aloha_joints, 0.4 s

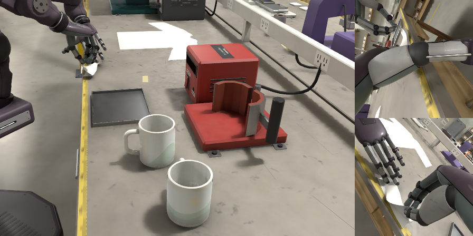R joints -83 41 -8 105 -11 7 13, 261 398 941, 5 16 -99, 27 95 16, 0, tips 15 33 141, 21 45 142, 4 43 141, -12 42 136, -27 45 121. L joints -10 -60 -65 123 -15 60 -113, 153 565 861, 44 19 -88, -66 73 -18, 114, tips 127 22 46, 23 -149 120, 5 -171 116, -18 -155 118, -41 -136 96. Torso joints 425. Camera 1119 -381 1366, -45 74 -50, 84 54 3
[-0.180, -1.055, -1.132, 2.140, -0.254, 1.042, -1.970, 1.00, 0.127, 0.022, 0.046, 0.023, -0.149, 0.120, 0.005, -0.171, 0.116, -0.018, -0.155, 0.118, -0.041, -0.136, 0.096, -1.443, 0.719, -0.131, 1.834, -0.198, 0.126, 0.223, 0.00, 0.015, 0.033, 0.141, 0.021, 0.045, 0.142, 0.004, 0.043, 0.141, -0.012, 0.042, 0.136, -0.027, 0.045, 0.121, 0.425]

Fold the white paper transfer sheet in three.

[-0.177, -1.049, -1.131, 2.146, -0.261, 1.033, -1.971, 1.00, 0.127, 0.022, 0.046, 0.025, -0.146, 0.123, 0.005, -0.171, 0.116, -0.018, -0.159, 0.114, -0.041, -0.137, 0.095, -1.263, 0.674, 0.008, 1.983, -0.263, -0.170, 0.099, 0.00, 0.016, 0.049, 0.136, 0.019, 0.036, 0.138, 0.005, 0.039, 0.139, -0.012, 0.043, 0.136, -0.027, 0.045, 0.121, 0.425]
